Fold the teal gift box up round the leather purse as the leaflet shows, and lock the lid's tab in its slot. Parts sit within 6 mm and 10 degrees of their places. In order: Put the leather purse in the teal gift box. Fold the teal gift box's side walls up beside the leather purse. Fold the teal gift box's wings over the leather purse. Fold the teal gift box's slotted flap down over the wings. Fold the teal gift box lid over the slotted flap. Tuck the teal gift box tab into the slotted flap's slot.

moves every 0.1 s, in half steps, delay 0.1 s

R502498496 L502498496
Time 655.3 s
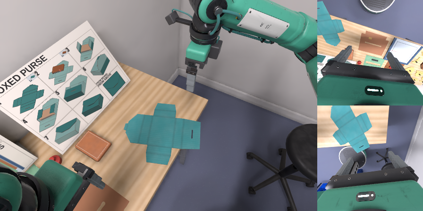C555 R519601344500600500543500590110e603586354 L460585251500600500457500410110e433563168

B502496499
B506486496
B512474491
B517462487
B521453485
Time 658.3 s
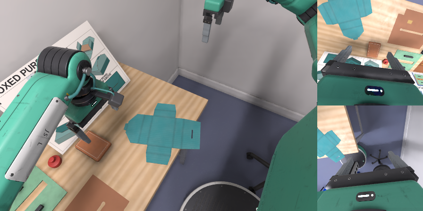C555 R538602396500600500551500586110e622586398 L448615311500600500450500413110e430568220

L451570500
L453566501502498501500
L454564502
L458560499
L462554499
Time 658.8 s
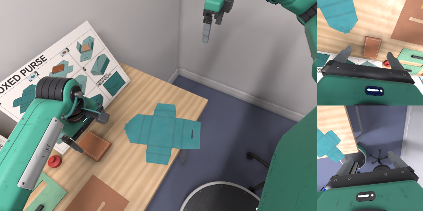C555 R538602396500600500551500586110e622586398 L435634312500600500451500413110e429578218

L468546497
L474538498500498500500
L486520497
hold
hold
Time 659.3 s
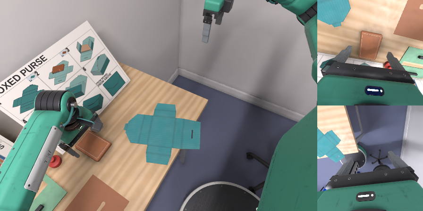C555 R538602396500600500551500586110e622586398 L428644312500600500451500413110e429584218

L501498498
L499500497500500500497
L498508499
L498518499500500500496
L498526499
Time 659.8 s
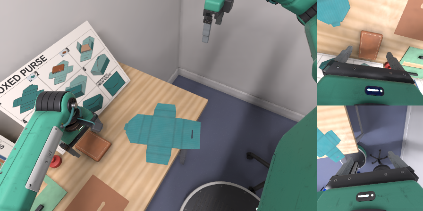C555 R538602396500600500551500586110e622586398 L428646312500600500451500413105e429585219

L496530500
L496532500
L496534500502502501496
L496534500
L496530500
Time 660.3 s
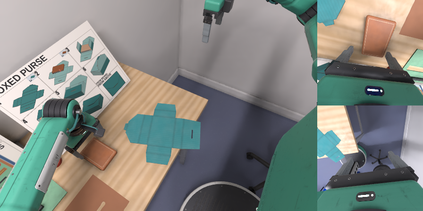C555 R538602396500600500551500586110e622586398 L427655313500600500451500413101e430589219

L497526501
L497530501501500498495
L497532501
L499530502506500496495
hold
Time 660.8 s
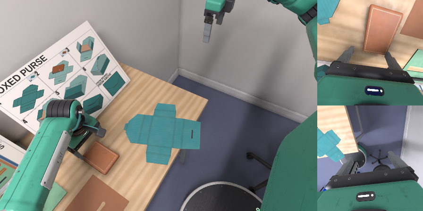C555 R539601396500600500551500586110e622586398 L426657312498600496452496413094e431590222

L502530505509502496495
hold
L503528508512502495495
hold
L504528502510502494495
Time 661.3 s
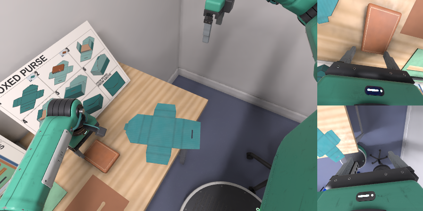C555 R538602396500600500551500586110e622586398 L426657313497600496452495412087e431590223

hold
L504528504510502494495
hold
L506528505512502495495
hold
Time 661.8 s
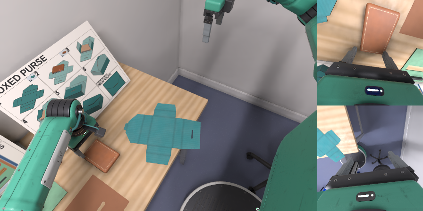C555 R538601396500600500551500586110e622586398 L425657312498600496452495412075e431590223

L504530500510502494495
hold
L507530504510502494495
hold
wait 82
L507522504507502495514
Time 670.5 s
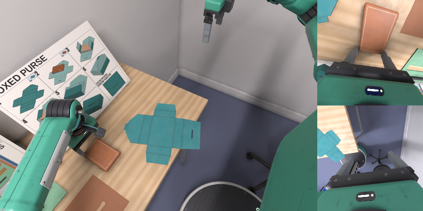C555 R538601396500600500551500586110e622586398 L425657312497600497452496413073e431590222

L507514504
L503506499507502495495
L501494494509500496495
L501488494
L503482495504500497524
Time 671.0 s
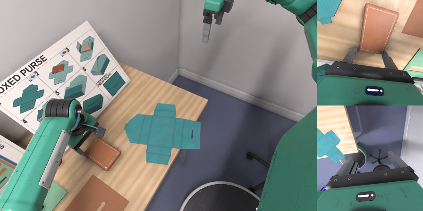C555 R538602396500600500551500586110e622586398 L426656313499600499451499413082e431590221

L510484494
L518490487502502501503
L524494479
L526494475500502500503
L527496473501504498500
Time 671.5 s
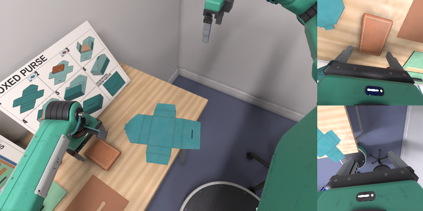C555 R538601396500600500551500586110e622586398 L430653310499600500450500413108e430589217

L526496475
L523496476500502500500
L519496480
L511498487
hold
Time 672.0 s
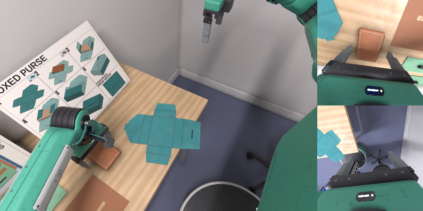C555 R538601396500600500551500586110e622586398 L436652304500600500448500414108e428589212

hold
hold
L501504498
L500512500500502500500
L502518501
L502520501
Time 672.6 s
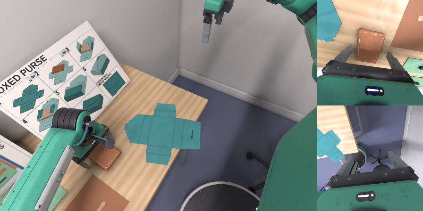C555 R538601396500600500551500586110e622586398 L436654305500600500448500415108e429589212

L500520500500502500500
L500520500500502500496
L502518501
L502514501
L501508498
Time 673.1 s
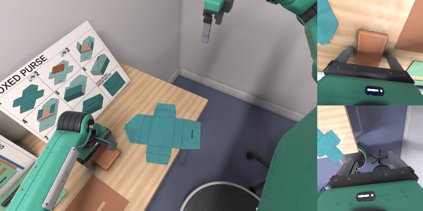C555 R538602396500600500551500586110e622586398 L436660306500600500447500415104e429592213

hold
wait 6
L502496496
hold
hold
hold
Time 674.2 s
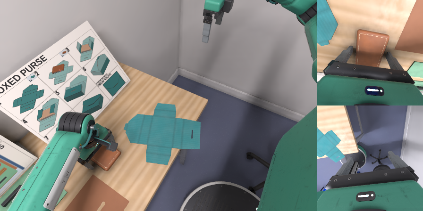C555 R538602396500600500551500586110e622586398 L436660305500600500447500415104e429593213

L501500498500500500495
hold
hold
L502498496500500500495
hold
L499498497500500500495
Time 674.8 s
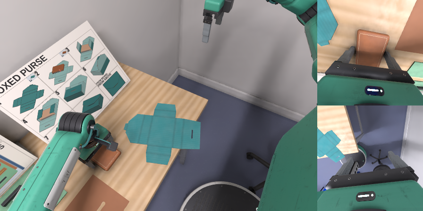C555 R538602396500600500551500586110e622586398 L436660305500600500447500415094e429593213

hold
L501498498502500501495
hold
L502498496500500500495
hold
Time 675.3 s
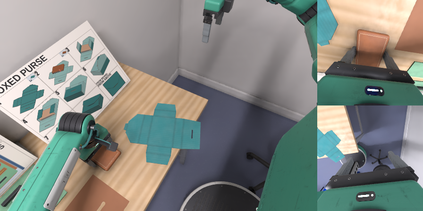C555 R538602396500600500551500586110e622586398 L436660305500600500447500415084e429593213

L501498498500500500495
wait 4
L501488498
L501478498500498500500
L502476496500486500500
L505478498500472500500
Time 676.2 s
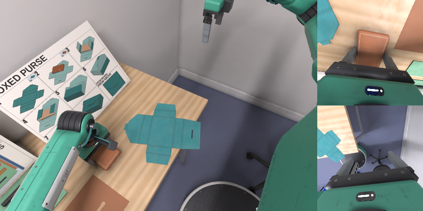C555 R538602396500600500551500586110e622586398 L436658306500600500447500415079e429592213

L511482501501466498500
L516484504501466498500
L521486506500466500500
L527486509500466500500
L532486512500466500500
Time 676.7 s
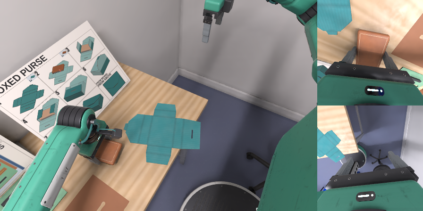C555 R538602396500600500551500586110e622586398 L439654307500600500475500403079e429590214

L537486512500466500500e504492520
L540488513502466501500
L544488515502466501500
L547490517500466500500
L549490518500466500500
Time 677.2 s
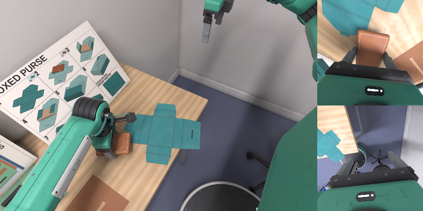C555 R538602396500600500551500586110e623585398 L450651311500600500508500400079e430589220

L551492519500466500500
L553492520500466500500
L553494520500466500500
L553496520501466498500
L554496518501466498500
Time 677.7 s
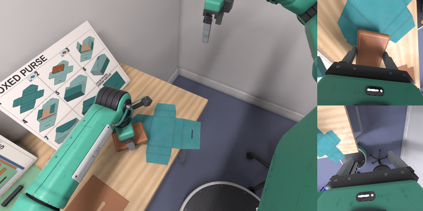C555 R538602396500600500551500586110e623585398 L463649317500600500540500408079e433590229

L552496517500466500500
L550498516500464500500
L547500517500464500500
L544500515502466501500
L542500514502466501500
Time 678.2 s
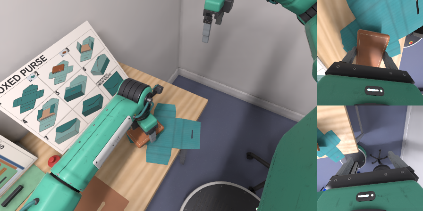C555 R538602396500600500551500586110e622585398 L477649322500600500568500426079e437592239

L540502513500466500500
L537504512500466500500
L531508509500466500500
L526510506500466500500
L520510505500466500500
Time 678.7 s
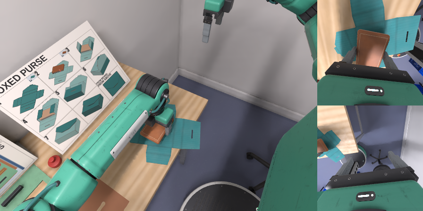C555 R538602396500600500551500586110e622585398 L487651327500600500588500452079e441594246

L514510503502466501500
L507516499502464501500
L504518497500468500500
L501512498500480500500
hold
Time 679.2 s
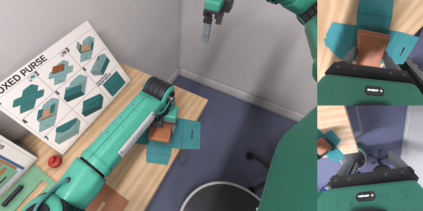C555 R538602396500600500551500586110e622585398 L491655328500600500599500483079e443598248

hold
hold
L502500496
L502504496
L499508497
L499508497
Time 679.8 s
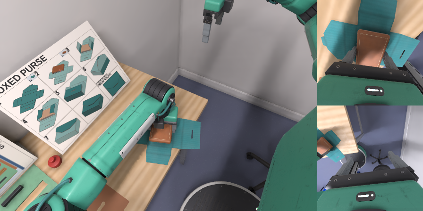C555 R538602396500600500551500586110e622585398 L491657328499600500599500486079e443599248

L501508498
L501508498500502500500
L502508496
L500506496500500500518
hold
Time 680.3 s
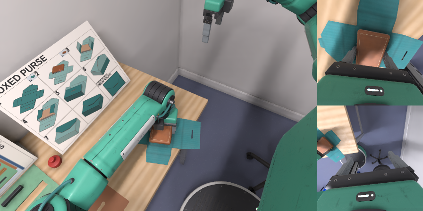C555 R538602396500600500551500586110e622585398 L491659328500600500599500485080e444600248

hold
hold
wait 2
R490506488500506500460 L502492496
R478516482500510500460 L502486496
R469522478500512500460e471506508 L500482496
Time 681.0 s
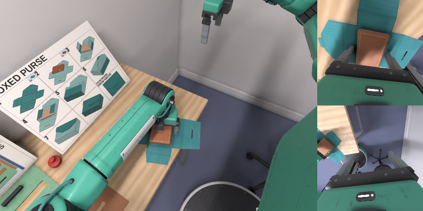C555 R537603395500600500554500584100e622586399 L491659328499600500599500485097e444600248

R465526476502514501460 L499480493
R464526473502516501470 L499480488
R464530473500516500500e465510507 L500480487
R462532474500518500500e470504507 L499480484
R461532471502518501500 L498480481
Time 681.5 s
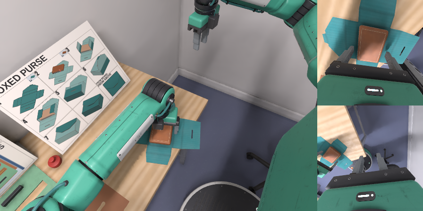C555 R527611389500600500565500576040e613588401 L490654326499600500599500485097e442598246

R459534471502520501500 L498484477498500499500
R459536471500520500500 L497484474498500499495
R460536473501522503500 L495486470
R461536471501522503500 L496488467500500500495
R463538471502522501500 L497490465
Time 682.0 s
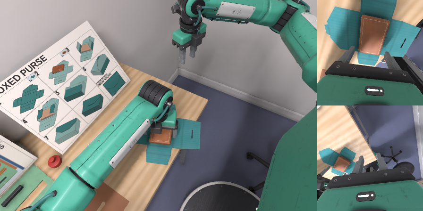C555 R515621382500600501579500561040e603593402 L489650319500600499599500485089e439596242

R465538471502522501500 L495490462499500502495
R467538472500524500500 L495494460
R469538473500524500500 L495496460498500499495
R470536474502524501500 L495498460
R472536475502524501500 L495500460498500499495
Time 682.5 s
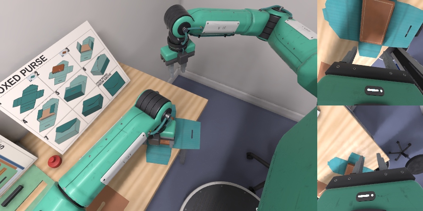C555 R506633375500600502591499542040e592600401 L488649309500600498599500485079e436595234

R476536477502524501500 L495504460
R477536479502522501500 L496506462500500500495
R479534480501522503500 L495508464
R481534479499522502500 L496508467500500500495
R487534482500522500500 L497510470
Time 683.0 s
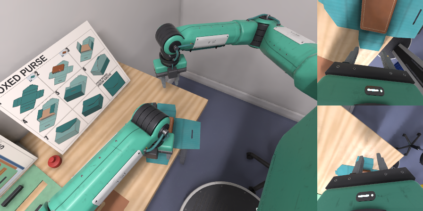C555 R499643370500600502598499521040e585606400 L486650299500600498599500485064e433596226

R487530485502522501500 L496512471497500501495
R489528486502520501500 L497512474
R491528487500518500500 L499512479500500500495
R493526487502518501500 L499512484
R496524489502518501500 L498512486500500500495
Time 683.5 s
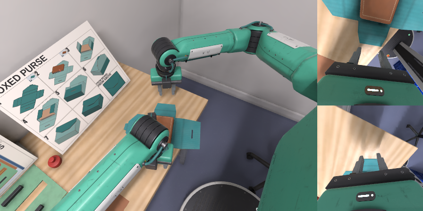C555 R496652366501600503600499502040e581611398 L486654293499600497599500485054e432598220

R497520492500516500500 L499512488
R497520492500514500500 L499514493500500500495
R497518492502512501500 L500512496
R499514493502510501500 L500510496500500500496
R500506496500506500500
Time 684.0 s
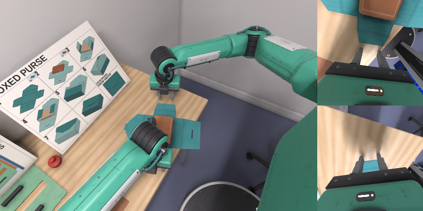C555 R495658365501600504599500488040e580615396 L485658292500600497599500485040e431600218

L501500498
R501498498
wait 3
R502496496
hold
hold
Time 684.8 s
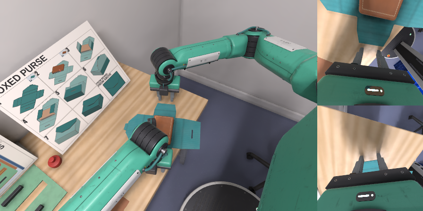C555 R495658364501600503599499486040e580615396 L485658292499600497599500485040e431600218

hold
R502500496 L501502498
R503502495 L502504501
R503504495 L502506501
R503506495 L502506501
R503506495 L501506503
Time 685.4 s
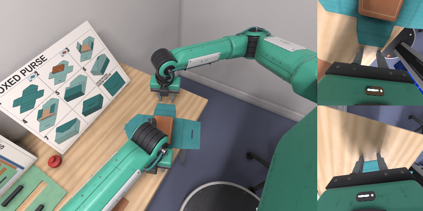C555 R495659364501600503599499486040e581616396 L485659292499600497599500485040e432601218

R501506494501500503500 L501506503
R500506496 L502506501
R502504496 L503504499
L503504499
hold
hold
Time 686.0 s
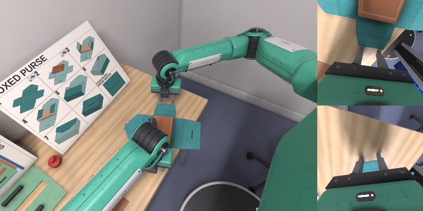C555 R495660363500600504599501486040e581616396 L485660293499600497599500485040e432601219

R502502496 L503502499
R503500495 L503500499
R501500494 L502500501
R501500494 L504500502
R502500492 L503500504500498500500
R500500491 L501500503
L501500503
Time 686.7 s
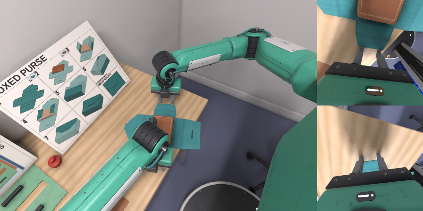C555 R496660363500600504599500486040e581616396 L486660294500600497599500486040e432601220

R499500493
L500500500
L500500500
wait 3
R501498494
R499496493 L500496500
R499494493 L500494500
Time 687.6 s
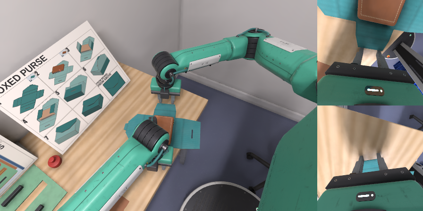C555 R496660362500600504599500486040e581616396 L486660294499600496599500486040e432601221

R501490494 L500492500
R501490494497500501500 L501490503
R501490494496500500500 L501490503504500500500
R500488491493500501500 L500488504509500500500
R498486490490500502500 L500488504510500498500
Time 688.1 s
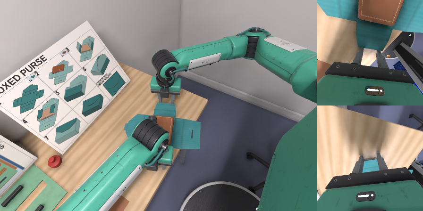C555 R496659362500600503599500486040e581616396 L486659294500600497599500486040e432601220

R499488488490500502500 L502486505510500498500
R499488493493500501500 L503486504510500498500
R499486493493500501500 L503486504509500500500
R499486493490500502500 L500488504509500500500
R499488493493500501500 L500490504507500499500
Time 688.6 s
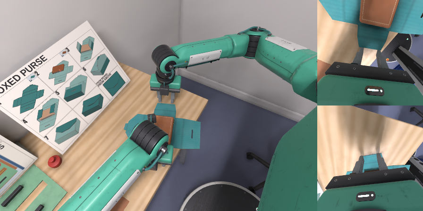C555 R495656360499600494599500486040e581615396 L486656296500600506599500486040e432600218

R501492494 L502494501505500498500
hold
R501498498499500502500 L501498498
R501498498
hold
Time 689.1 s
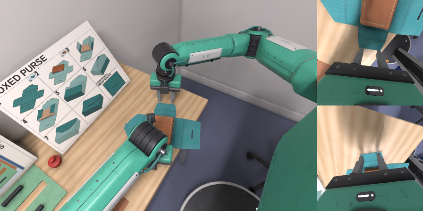C555 R495655360498600491599501486040e582615396 L486655297501600509599500486040e431600217

R500498496501500498540 L501498498500500500540
R501500494503500499540 L502500501497500501540
R500502491504500500540 L503502504495500502540
R499502488507500499529 L503504508493500501535
R498502486507500499500 L502504510493500501500
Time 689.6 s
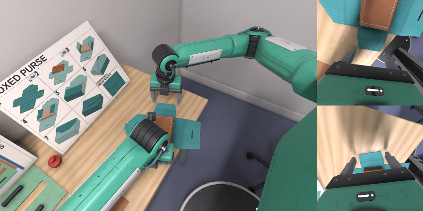C555 R495655359499600494599500486099e581615396 L486655298501600506599500486094e432600219

R500504487507500499500 L501504507493500501500
R499504488510500498500 L501504507493500501500
R499502488507500499500 L504502506493500501500
R499502488505500498500 L502502505495500502500
R502504492 L501504503
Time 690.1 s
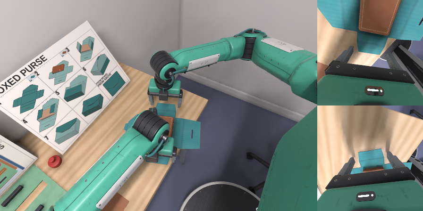C555 R494656356500600500599500486101e577616395 L487656301500600499599500486100e433600225

R500504496502500501500 L500506500
R501506498 L501508498
R502508496 L501508498
R502510496 L501510498
R500508496 L500510500
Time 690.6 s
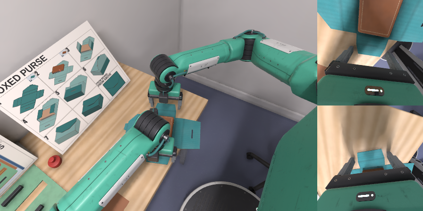C555 R495659355500600502599500486101e577617395 L487659301500600499599500486100e434601226

R500506496 L500508500
R500506496 L501506498
L501504498
hold
hold
R502500496502500501497 L501500498497500501497
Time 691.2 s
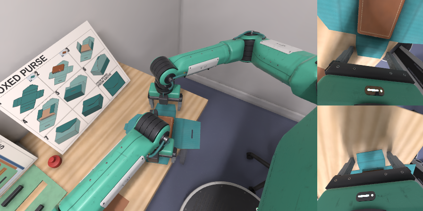C555 R494660355500600501599500486101e577618394 L487660301500600499599500486100e434602226

L501500498497500501496
hold
R499500497502500501497 L501500498497500501497
hold
R499500497502500501497 L501500498497500501497
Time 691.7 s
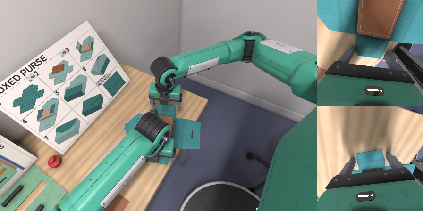C555 R495660355500600501599500486095e577618394 L487660301500600499599500486093e434602226

hold
R499500497502500501497 L499500497497500501497
hold
R499500497502500501497 L499500497497500501497
hold
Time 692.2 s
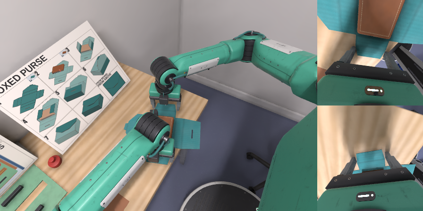C555 R495660355500600501599500486090e577618394 L487660301500600499599500486088e434602226

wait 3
R499498497 L501498498
R499496497 L501496498
R499492497 L501494498
R500490496500500500500 L501490498
R501488494 L503488499500500500500
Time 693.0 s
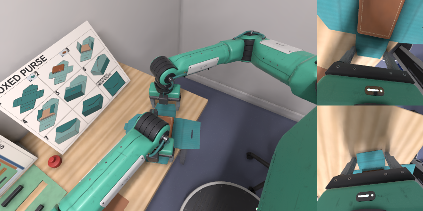C555 R494660355500600501599500486088e577618394 L486660301500600499599500486088e434602226

R501486494499500502497 L503488499
R499486493499500502508 L502488501
R499488493497500501500 L501490503503500499500
R500488491 L503490504
R500490491497500501500 L503492504503500499500
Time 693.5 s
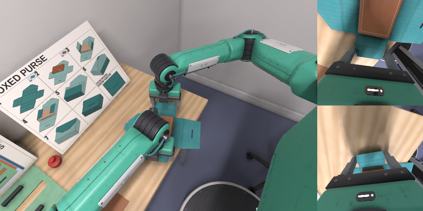C555 R494658355500600500599500486088e577617395 L487658302500600500599500486088e434601225

R499492493497498501500 L504492502
R499494493 L502494501
hold
R500496496500500500500
L503498499500500500500
